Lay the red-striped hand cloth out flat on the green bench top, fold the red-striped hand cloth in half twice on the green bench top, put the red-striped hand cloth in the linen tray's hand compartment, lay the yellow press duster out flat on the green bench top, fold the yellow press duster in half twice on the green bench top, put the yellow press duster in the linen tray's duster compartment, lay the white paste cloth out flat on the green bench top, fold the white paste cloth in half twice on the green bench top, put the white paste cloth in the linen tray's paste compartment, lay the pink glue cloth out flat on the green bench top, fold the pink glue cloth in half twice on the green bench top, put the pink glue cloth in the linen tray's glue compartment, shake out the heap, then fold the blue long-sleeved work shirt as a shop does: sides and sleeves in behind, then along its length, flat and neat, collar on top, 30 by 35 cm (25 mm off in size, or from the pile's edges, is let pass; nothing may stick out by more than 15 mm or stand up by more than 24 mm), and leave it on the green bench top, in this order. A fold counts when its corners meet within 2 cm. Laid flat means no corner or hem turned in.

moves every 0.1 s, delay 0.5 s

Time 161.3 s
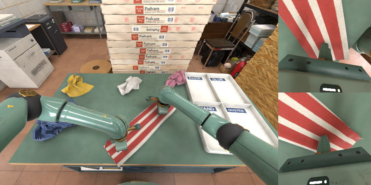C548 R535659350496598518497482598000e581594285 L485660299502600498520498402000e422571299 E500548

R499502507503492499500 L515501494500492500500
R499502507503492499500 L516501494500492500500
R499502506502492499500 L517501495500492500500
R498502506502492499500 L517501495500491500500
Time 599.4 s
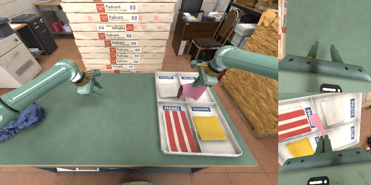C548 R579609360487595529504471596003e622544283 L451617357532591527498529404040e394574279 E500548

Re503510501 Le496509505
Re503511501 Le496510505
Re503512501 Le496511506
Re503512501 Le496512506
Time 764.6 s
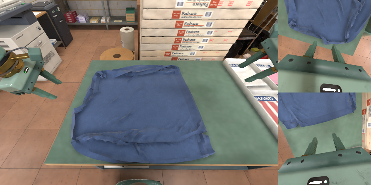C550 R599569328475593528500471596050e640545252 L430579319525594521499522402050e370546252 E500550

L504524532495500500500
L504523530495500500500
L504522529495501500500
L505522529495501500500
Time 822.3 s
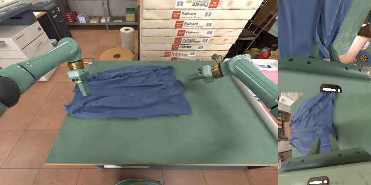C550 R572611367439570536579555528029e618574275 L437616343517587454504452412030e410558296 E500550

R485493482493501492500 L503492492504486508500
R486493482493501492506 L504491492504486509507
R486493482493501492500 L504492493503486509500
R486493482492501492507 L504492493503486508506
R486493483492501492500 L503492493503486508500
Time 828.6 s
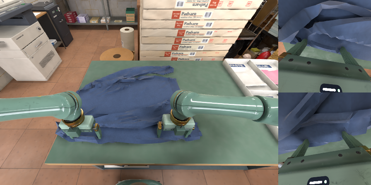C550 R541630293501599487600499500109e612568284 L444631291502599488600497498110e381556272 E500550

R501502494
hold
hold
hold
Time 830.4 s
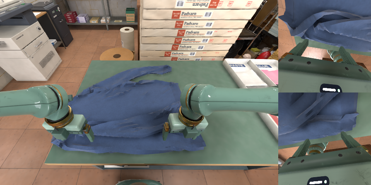C550 R544613290500599489600501510096e617558285 L442613289503599490599495489097e377547268 E500550

R516480526504482503493 L484481526504517497493
R516480525504483503500 L484480526504517497500
R516481524504483503493 L484480525504517497493
R516481524504483503500 L484482525504517497500
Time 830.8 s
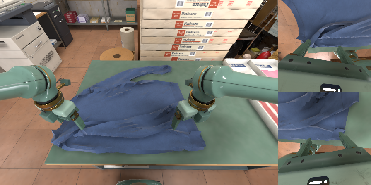C550 R550604301497600494594504535083e622553281 L436605301507600494593492463084e375544265 E500550

R516482524504483503496e503500496 L485484526505518497496
R515485525505483502500 L489486524505518497500
R515489525505482502496 L492489522504517498496
R516490525505482501500 L493490521504517499500
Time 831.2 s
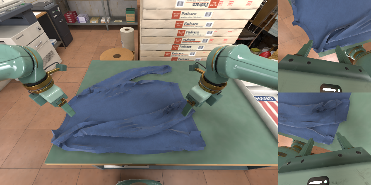C550 R556597310494600498583506555069e625551278 L430598311510599497582490443070e374542263 E500550

R516490525505483501496 L492490521505517499496
R516490525506483501500 L492490521505517499500
R515490525506483501496 L492491521505517499495
R516490525505483501500 L492491521505517498500
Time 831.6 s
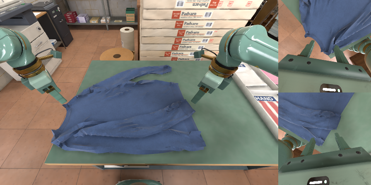C550 R564589322489599503563505578061e626551277 L425591323515599500561491421062e374541264 E500550

R517490526505483501496 L492490521505517498496
R516490525506483501500 L492490521505518499500
R515491524506482501496 L493489521505518499496
R515490524506482501500 L493490521504517499500
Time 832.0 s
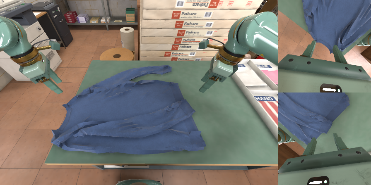C550 R571585332486599507541500591053e625551277 L422586332517599502539496408053e376542268 E500550

R514490523505484501500 L493491520504515499500
R509494515503490501500 L496494512503510499500
R503498505502497500500
L500499499
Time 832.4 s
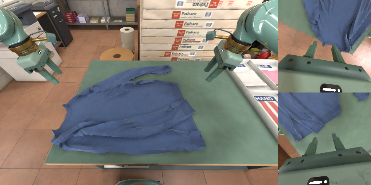C550 R578581343482598510516493598045e623552280 L419582342520598504513501401045e379542272 E500550

hold
hold
R499505500e501504501 L500504500e499505500
R499512499e503508501 L500511500e499513502
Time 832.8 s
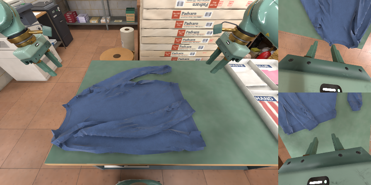C550 R582579349478597510500490599045e620552283 L417580347522597504498504400045e381542275 E500550

R499519500499500500500e505512501 L500518500e498522502
R500524501e506515501 L500524500e497525502
R500527500e506519501 L500527500499500500500e497526502
R500522499e506519501 L500523500e497524503
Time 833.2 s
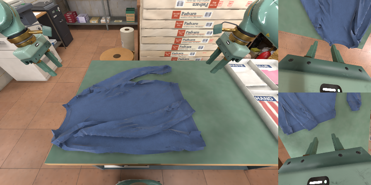C550 R582579349479597512501488599045e621552283 L418580347522597504498505400045e381542275 E500550

R500521499e505519502 L500521499e497523502
R500519499e505517502 L500519499e496521502
R500519500e505517502 L500519500e496521502
R500519500e505518503 L500519500e496522502
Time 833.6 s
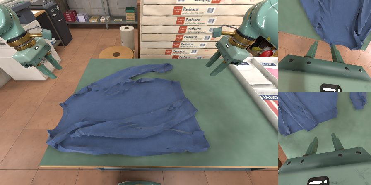C550 R582581346479597511501489599045e623551279 L417582344522597504498504400045e380545273 E500550

R500521499e505520502 L500520499e496523502
R500519499e505519502 L500520499e496522502
R500517499e505517502 L500518499e496522502
R500513499e506515502 L500513499501500500500e496520502
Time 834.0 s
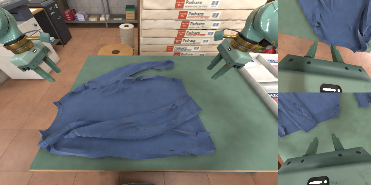C550 R581581342479597511501489599045e625550276 L417582340522597504498504400045e379545270 E500550

R500507499501500500500e505510502 L500507498e496514501
R500501498 L500500498
hold
L500499499
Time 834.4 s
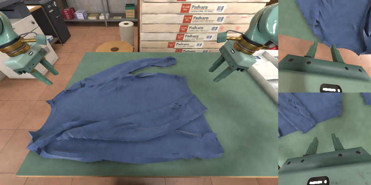C550 R581581338479597511501489599045e627548273 L417581336522597504498504400045e377544266 E500550

R500501500
hold
R495502505499500499503 L504502506500497501500
R486504515499500498500 L511505516499490502500
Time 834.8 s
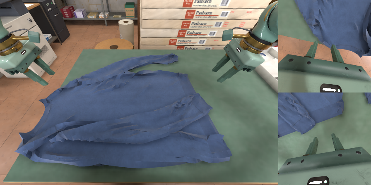C550 R581577334479597512501488599045e629546270 L418577332522597505498505400045e376544263 E500550

R479507524499500497495 L516508524499486503500
R476508528499500496500 L517508527499485503500
R476507527499500496493 L517506526500484503503
R476506526499501497500 L517506525500484504500
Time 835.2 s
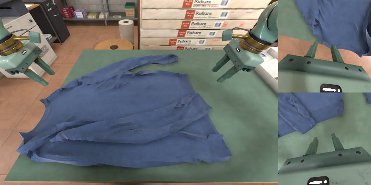C550 R581578336480597511501489599047e628546272 L418578333521598505500505400045e377544265 E500550

R476506526500501497500 L517507525500484504496
R477506525500500496500 L517507525500484504500
R482505519500500497500 L513505519500488503500
R491502509500500499503 L507502509
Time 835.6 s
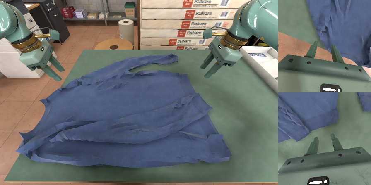C550 R572580345484598509500491600041e620547280 L424581342517598506518503402046e382545272 E500550

hold
R500498499501500500495
hold
hold
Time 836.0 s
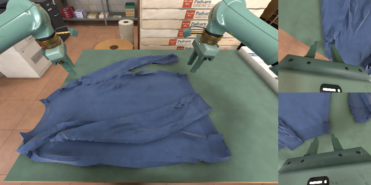C550 R562584356489599507500493600041e604547293 L431584354509599508541504409044e393544284 E500550

hold
R498509501498500498500 L506507502497496500500
R496519504496500497500 L512516505495493501500
R496525506495500496500 L514521507494492501500
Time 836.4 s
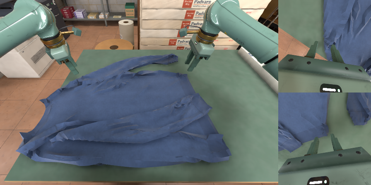C550 R561583357489599508501493600039e603547293 L431584354509599509542504409044e394544285 E500550

R496523505496500497500 L512520505495492501500
R497516502498500498500 L507516502497495500500
R499511500 L503513500499498500500
R500509499 L500511499
R500509499 L500511499
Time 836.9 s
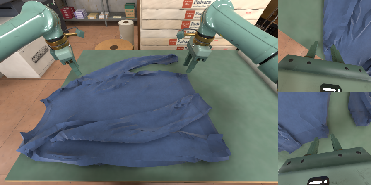C550 R560587358491600505500495600039e600548295 L434588356508600506546501411044e397545287 E500550

R500509500 L500510499
R500509500500500500494 L500509499501500500493
R501505499 L500506498
R501503497500501500494 L501504498500500500494
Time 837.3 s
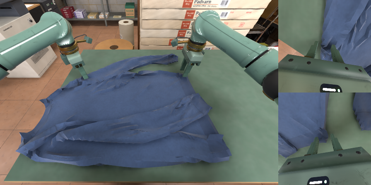C550 R559595359494600500500500600039e596551297 L437595357507600501553497415044e402548290 E500550

R501503497 L502504497
R501503497500500500495 L502504497500500500493
R501503496 L502504496
R500502496500500500494 L502504497500500500494
